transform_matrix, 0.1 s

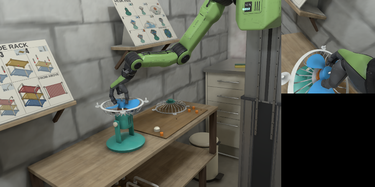R 484 -474 236, -8 4 -100, 35 -93 -7, 50, tips 15 14 124, 24 78 125, 7 80 125, -10 41 60. Base. Camera 1194 503 613, -63 -73 -27, -74 67 -7
matrix: 0.933 0.350 -0.084 0.484 0.354 -0.934 0.040 -0.474 -0.064 -0.067 -0.996 0.236; gripper: 0.050; thumb: 0.015 0.014 0.124; index: 0.024 0.078 0.125; middle: 0.007 0.080 0.125; ring: -0.010 0.041 0.060
base: 0.000 0.000 0.000

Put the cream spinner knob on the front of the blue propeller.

matrix: 0.933 0.350 -0.083 0.484 0.354 -0.934 0.040 -0.474 -0.064 -0.067 -0.996 0.237; gripper: 0.051; index: 0.024 0.079 0.125; middle: 0.007 0.079 0.125; ring: -0.010 0.040 0.065
